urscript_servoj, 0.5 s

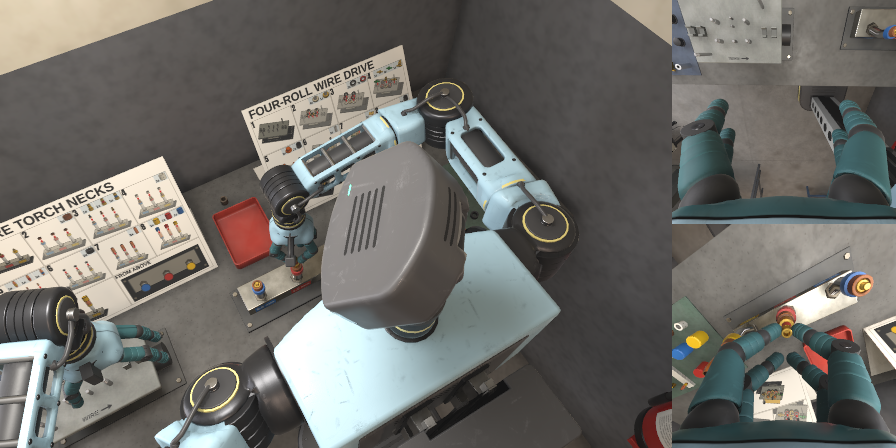R joints 88 15 -99 104 -95 81 -153, 371 24 163, 0 0 -100, 45 90 0, 9, tips 19 -9 132, 19 15 131, -19 10 131, -19 -8 131. L joints 63 125 -43 142 -62 92 -66, 244 374 333, 0 0 -100, 0 -100 0, 112, tips 19 66 131, 19 -66 131, -19 -66 131, -19 66 131. Torso joints 782. Base. Camera -88 165 1079, 45 -23 -86, -49 -87 -2
servoj([1.5321, 0.2536, -1.7261, 1.8193, -1.6508, 1.4184, -2.6756]) # right
rq_move(235) # right
set_thumb([0.019, -0.009, 0.132]) # right
set_index([0.019, 0.015, 0.131]) # right
set_middle([-0.019, 0.010, 0.131]) # right
set_ring([-0.019, -0.008, 0.131]) # right
servoj([1.0968, 2.1757, -0.7532, 2.4728, -1.0818, 1.6106, -1.1545]) # left
rq_move(0) # left
set_thumb([0.019, 0.066, 0.131]) # left
set_index([0.019, -0.066, 0.131]) # left
set_middle([-0.019, -0.066, 0.131]) # left
set_ring([-0.019, 0.066, 0.131]) # left
set_torso([0.782])
set_base([0.000, 0.000, 0.0000])

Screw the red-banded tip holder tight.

servoj([1.5326, 0.2504, -1.7252, 1.8159, -1.6498, 1.4193, -2.6759]) # right
rq_move(255) # right
set_thumb([0.019, 0.005, 0.125]) # right
set_index([0.019, -0.007, 0.122]) # right
set_middle([-0.019, -0.011, 0.121]) # right
set_ring([-0.019, 0.013, 0.121]) # right
servoj([1.0970, 2.1765, -0.7550, 2.4719, -1.0825, 1.6100, -1.1564]) # left
set_base([0.000, 0.000, 0.0001])
